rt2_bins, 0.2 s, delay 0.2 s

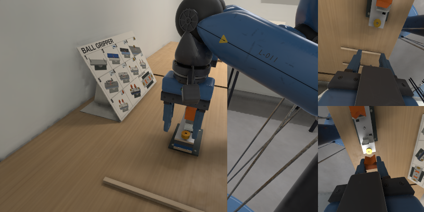R 324 -121 178, 1 0 -100, 100 -1 1, 33. L 326 136 175, 0 -1 -100, -100 2 0, 54. Base. Camera 292 459 426, 23 -82 -52, -95 -30 6

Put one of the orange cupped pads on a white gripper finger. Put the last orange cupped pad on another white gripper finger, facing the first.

0 127 140 127 128 128 128 255 129 146 129 128 128 128 98 128 128 128
